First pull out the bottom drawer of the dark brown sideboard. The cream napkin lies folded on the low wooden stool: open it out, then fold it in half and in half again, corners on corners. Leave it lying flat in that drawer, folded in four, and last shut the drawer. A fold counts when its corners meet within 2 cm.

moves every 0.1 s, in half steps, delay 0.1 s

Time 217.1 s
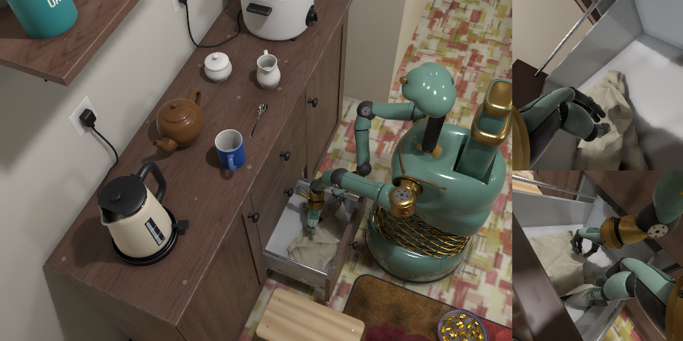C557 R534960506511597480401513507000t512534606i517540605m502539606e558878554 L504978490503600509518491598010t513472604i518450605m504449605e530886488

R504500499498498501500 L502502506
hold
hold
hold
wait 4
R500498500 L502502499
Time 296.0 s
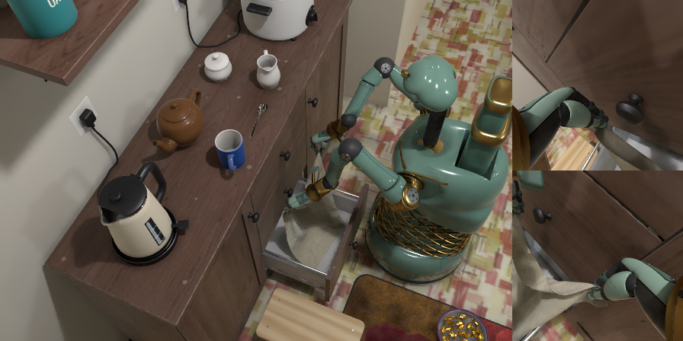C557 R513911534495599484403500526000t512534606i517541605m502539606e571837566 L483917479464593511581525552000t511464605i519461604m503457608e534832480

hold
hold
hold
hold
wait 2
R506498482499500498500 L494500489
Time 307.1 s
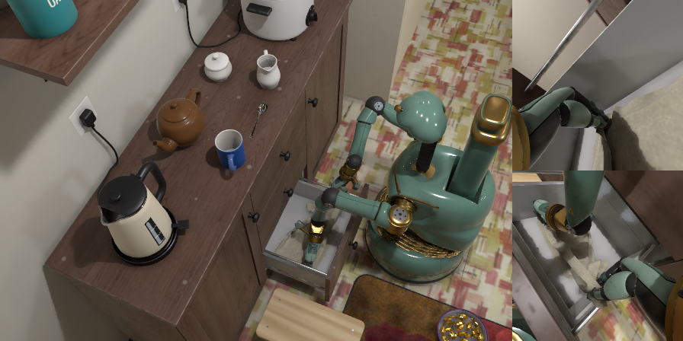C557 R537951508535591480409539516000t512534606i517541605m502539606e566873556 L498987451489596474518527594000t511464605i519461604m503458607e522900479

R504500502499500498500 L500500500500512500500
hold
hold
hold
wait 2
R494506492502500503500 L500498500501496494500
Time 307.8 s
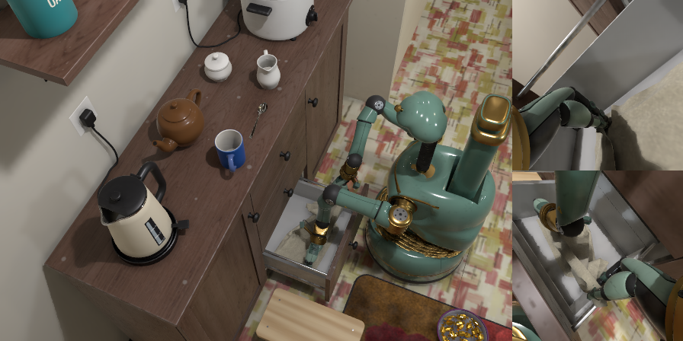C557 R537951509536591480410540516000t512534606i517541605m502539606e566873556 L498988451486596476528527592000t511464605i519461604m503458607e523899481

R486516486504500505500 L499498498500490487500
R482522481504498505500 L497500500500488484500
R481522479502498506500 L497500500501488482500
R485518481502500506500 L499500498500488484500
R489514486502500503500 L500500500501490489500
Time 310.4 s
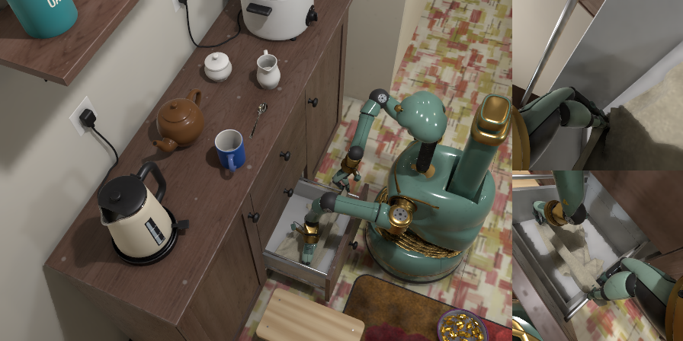C557 R538947513535591476410539516000t512534606i517541605m502539606e569871562 L498988451506597477520522595000t512464606i519461604m503458607e520900474

R495496497500500503500 L498484504499508506500
R487490493502500506500 L496464511500514513500
R479484493503502510500 L492446516502522519500
R473480495503502513500 L489436519505528522500
R470480504503502513500 L486434518506532521500
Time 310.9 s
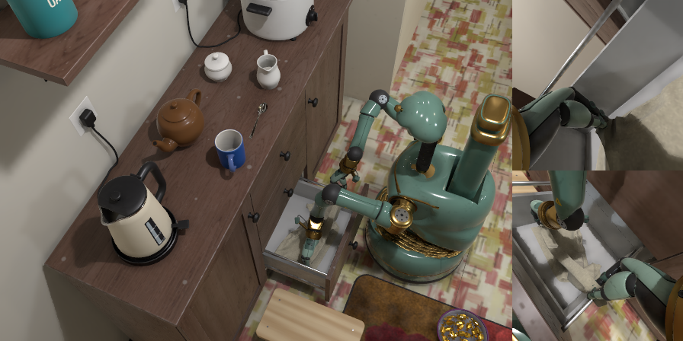C557 R534945512530593478408534518000t512534606i517541605m502539606e569870560 L496979454492597478530523592000t511464605i519461604m503458607e522892477

R469482509503502513500 L483438521505534516500
R470482514504502515500 L480442520507534515500e532450521
R471482515506502513500 L479442519507534515500e531454514
R471482515504502512500 L479442519507534515500
R470482514503502513500 L478444520507536515500
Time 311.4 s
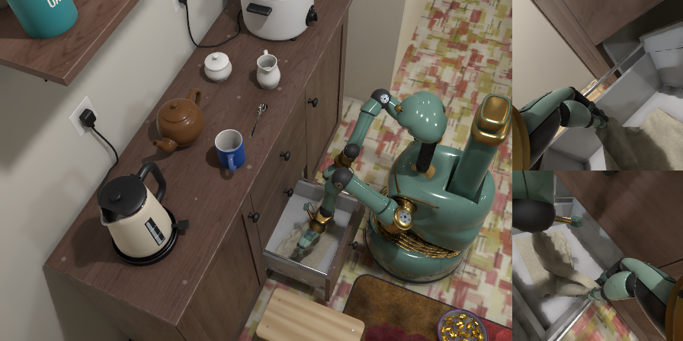C557 R525940515519596481405522520000t512534606i517541605m502539606e570868559 L490962459472596491555524580000t511464605i519461604m503458607e530876482

R468482515504502515500 L472442522507536512500
R471484515506502513500 L465440523505536509500
R474486513504500512500 L462444523502534506500
R479488512502500509500 L466452522502528503500
R483490508502502509500 L471462518502522503500
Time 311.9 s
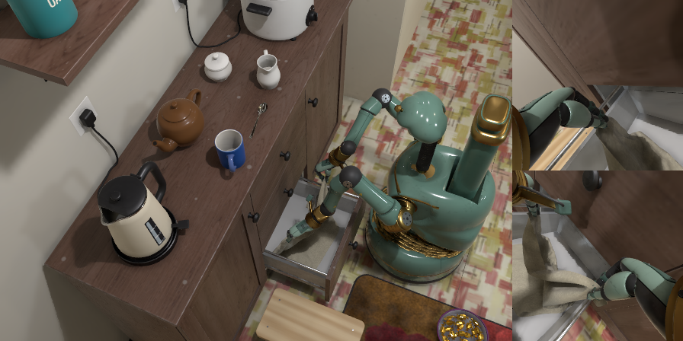C557 R517935519508598484403511522000t512534606i517541605m502539606e571867559 L481947466464593506576525560000t511464605i519461604m503458607e536864476

R487494506501502507500 L478474515502518503500
R492506503501500504500 L488496507
R495520504 L496518501
R494532502 L499536498
R491536502500500503500 L499542498
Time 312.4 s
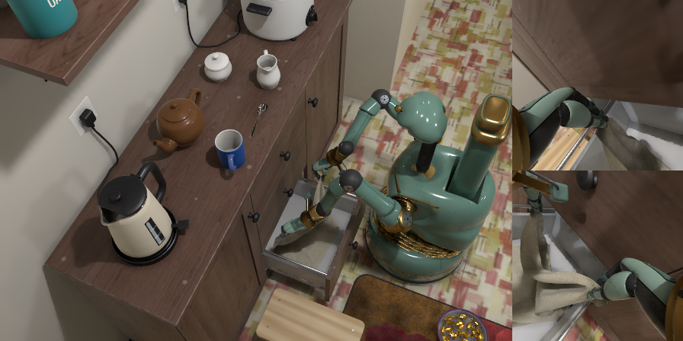C557 R514937520504599485403507522000t512534606i517541605m502539606e570868559 L477946468464592511581526553000t511464605i519461604m503458608e535862472

R494534502 L499538498
R497526502 L499530498
R498514501 L500516500
R498504501501500502500 L502504499
hold
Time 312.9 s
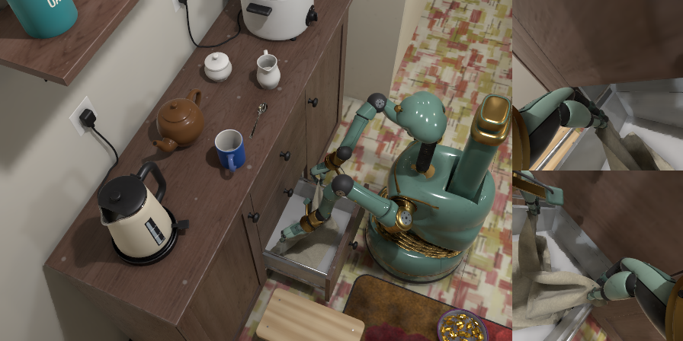C557 R512944520503599485403506522000t512534606i517541605m502539606e567872558 L476954468463592511581526553000t511464605i519461604m503458608e529869472

hold
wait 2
R501482507501502507500 L501492502
R500464516501502512500 L501484502
R499448524502504519500 L503476500
R498440532503504523500 L500472500
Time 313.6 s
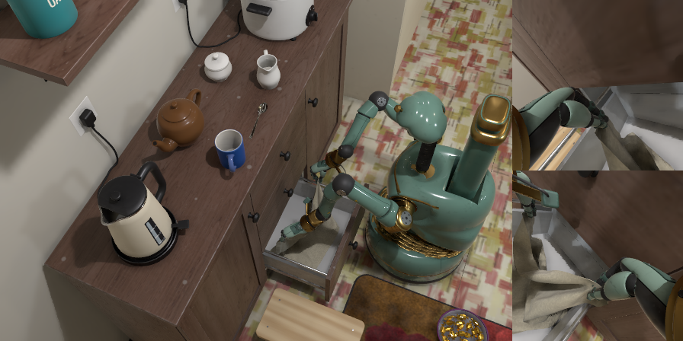C557 R512940522498599486403501523000t512534606i517541605m502539606e569870559 L476952468464592511581526553000t511464605i519461604m503458608e530868472

R501438540504504525500 L501470502
R505444545504504525500 L501470502
R508452545503504523500 L501472502
R508462539502504519500 L501476502
R506470531503504513500 L501482502
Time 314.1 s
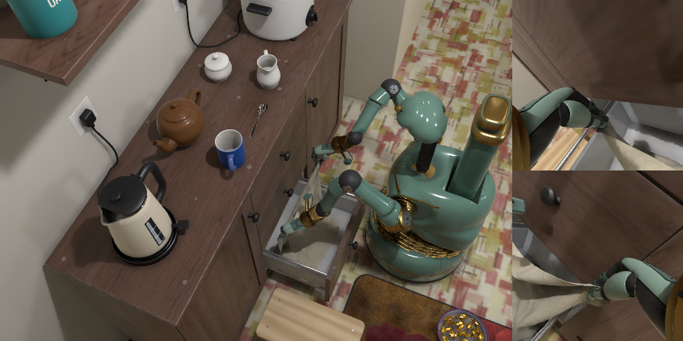C557 R512925533475596490406479527000t512534606i517541605m502539606e580863566 L476944468464592511581526553000t511464605i519461604m503458608e535862472

R504480525503502510500 L502488499
R501502514502502506500 L500502497
R501526504 L499516498
R500544503 L500528500
R501554504 L500534500
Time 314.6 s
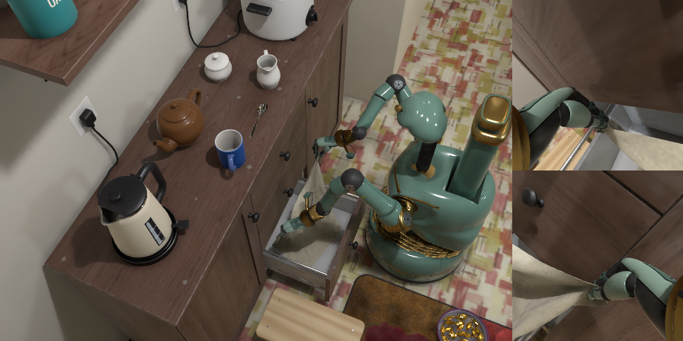C557 R512923538467594492409471528000t512534606i517541605m502539606e583863570 L476944468464592511581526553000t511464605i519461604m503458608e536861471

R502556503 L499536498
R501554502 L500534497
R500548503 L500528497
R500536503 L502522499
R501518502 L502512499
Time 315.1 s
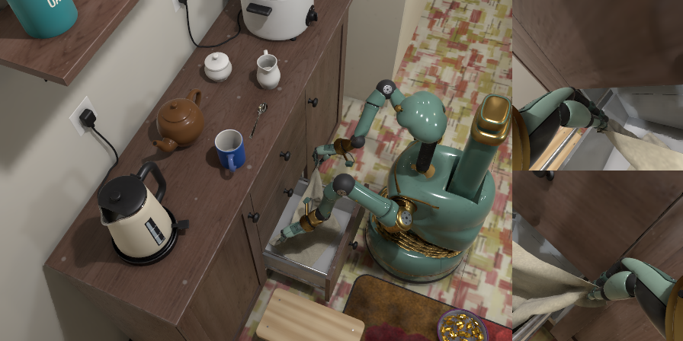C557 R512937539468594492408471528000t512534606i517541605m502539606e576872572 L476953468464592511581526553000t511464605i519461604m503458608e530868471

hold
hold
hold
hold
R512502496499498498500 L508508497496496498500
R524502489499496498500 L517516492491492495500
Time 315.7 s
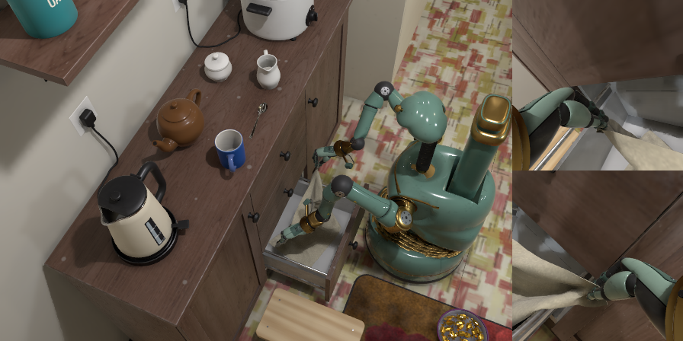C557 R512940539468594492408471528000t512534606i517541605m502539606e575874573 L476954468464593511581526553000t511464605i519461604m503458608e529870471

R536502482499494496500e505500506 L526524487488486491500
R544502478499494496500 L532530485486482488500
R546502474498494494500 L532536485484480487500
R546502471499494493500 L529538485484478487500
R544504465499492493500 L528542483484478487500
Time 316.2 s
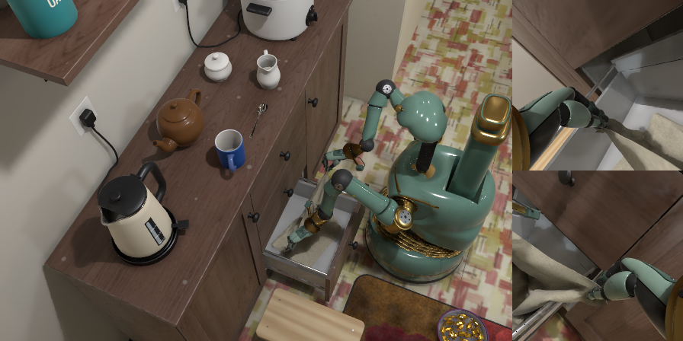C557 R523940533472595489406475524000t512534606i517541605m502539606e577872573 L484963464472596494575525562000t511464605i519461604m503458607e530875480

R541504462498492494500 L525542483484478487500
R539504459498494494500 L522544485486478486500
R537502456498494494500 L521544488486480486500
R530502461498494494500 L520538490489482486500
R525502467499494496500 L514530492491486489500
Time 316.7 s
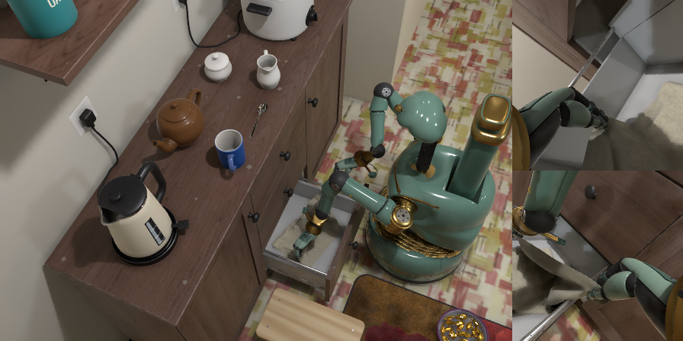C557 R533941522478597486404481518000t512534606i517541605m502539606e574870568 L490974459488596476565526572000t511464605i519461604m503458607e528886486

R518502478 L508522494494490492500
R512502486499498498500 L505514496496494495500
R507500492499498498500e497506502
hold
L500500500500500500500
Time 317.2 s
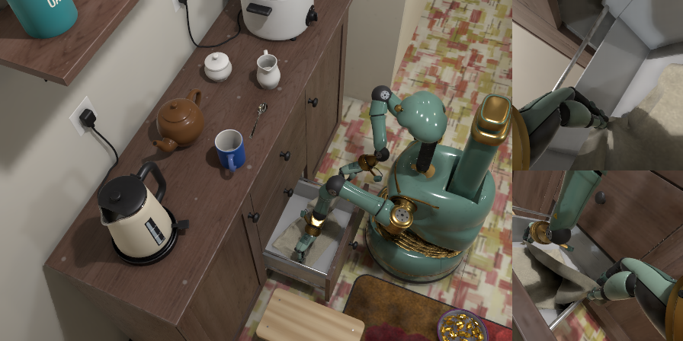C557 R537942518481597485403483516000t512534606i517541605m502539606e572870564 L492979458495596472561525575000t511464605i519461604m503458607e526891485

R500500500
hold
hold
R498502491 L503506498500498500500
R495504484 L506512498503498500500
R494504482500500497500 L508518497504498499500
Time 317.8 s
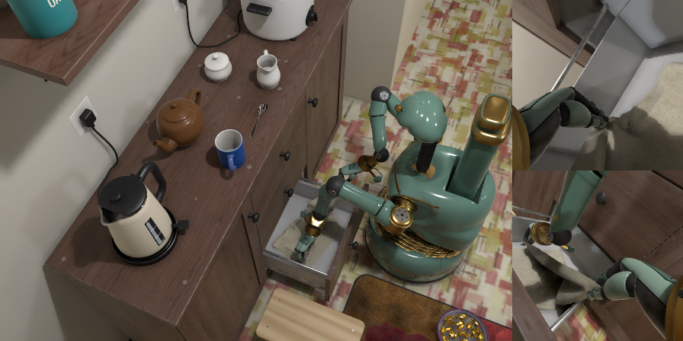C557 R536942517481597485403483515000t512534606i517541605m502539606e571870564 L492980458495596472560525576000t511464605i519461604m503458607e526892484

R494504482 L508520497504496499500
R492504481499500498500 L506520501
R492504481499500498500 L502520506503498500500
R492504481 L501518507
R495506481499500498500 L502516506
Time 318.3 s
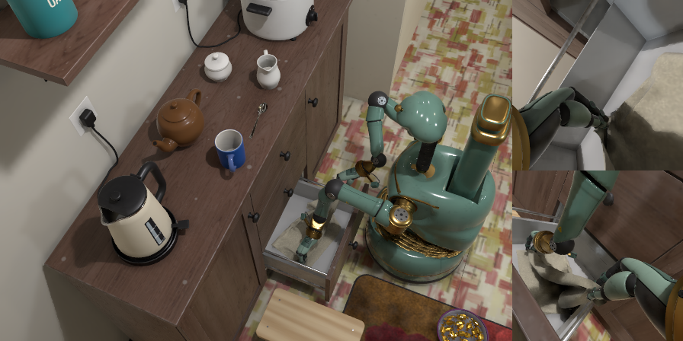C557 R534943511483597485402485516000t512534606i517541605m502539606e568871559 L493985458496597475559522578000t511464605i519461604m503458607e525896484

R495504484 L503510498
R496502488 L505506491
hold
R500500497
R500500500
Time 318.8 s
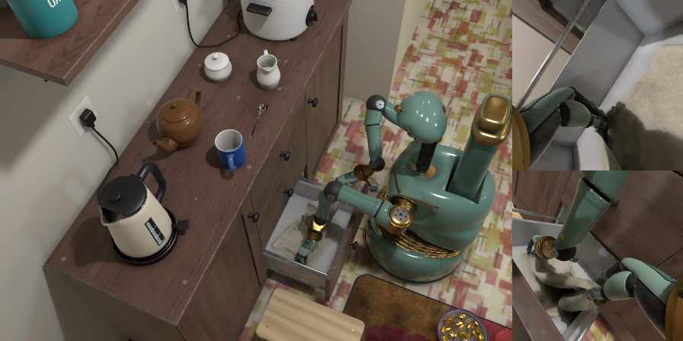C557 R533944508484597485402486516000t512534606i517541605m502539606e566872556 L494988458496597475559522578000t511464605i519461604m503458607e525898484

hold
hold
L499500496511496494500
L498502494520492490500
L498502497521490488500
L499500498515492490500
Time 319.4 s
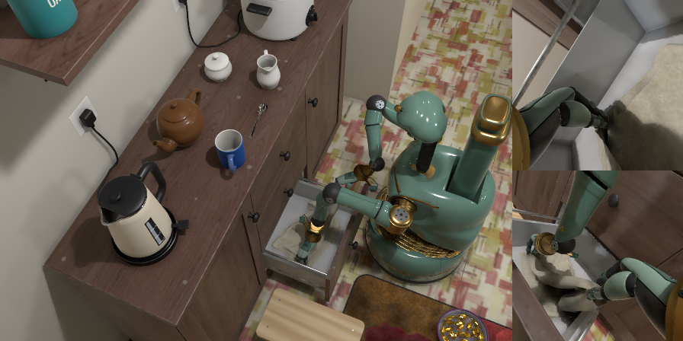C557 R533944508484597485402486516000t512534606i517541605m502539606e566872556 L494988457502599484556512582000t511464605i519461604m503458607e523896480

L500502500509496495500
L502504499
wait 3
Lt502488497i499505498m500506497
Lt501499499i499497500m500497498
Lt501512500i500487501m500491498
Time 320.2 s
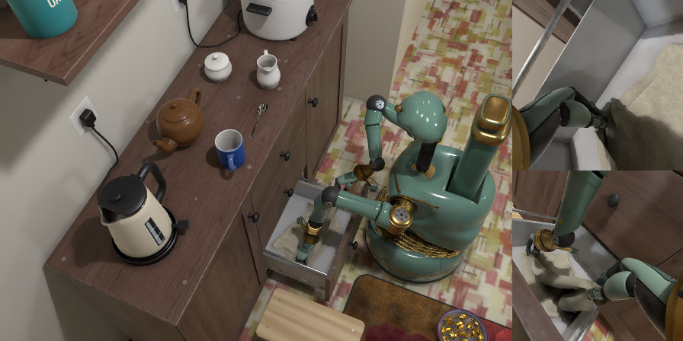C557 R533944508484597485402486516000t512534606i517541605m502539606e566872556 L494989457506599490554505584000t511464605i519461604m503458607e521895476

Lt501514499i500485501m501486499
Lt502515498i500486500m501488499
Lt501512498i499491500m500493500
Lt501507499
Lt500501501
